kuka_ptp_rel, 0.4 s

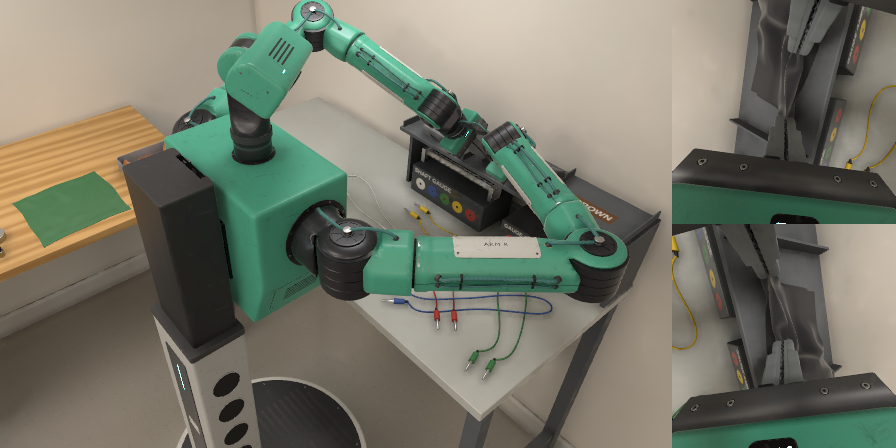R joints 94 47 -90 111 60 -62 -22, 679 -164 1083, 65 22 -73, 75 -2 66, 2. L joints 114 12 -115 97 66 -52 5, 679 -66 1083, 65 -23 -72, -74 0 -67, 2. Torso joints 647. Base. Camera -405 -802 1891, 49 59 -64, 77 -64 0

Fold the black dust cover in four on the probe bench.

R: PTP_REL {A1 0.97, A2 0.10, A3 -0.88, A4 0.29, A5 0.85, A6 0.17, A7 0.26}
R: GRIP(0.4)
L: PTP_REL {A1 0.18, A2 0.18, A3 0.03, A4 0.56, A5 -0.11, A6 -0.19, A7 0.34}
L: GRIP(0.0)
SET_torso({t1 -2.5})
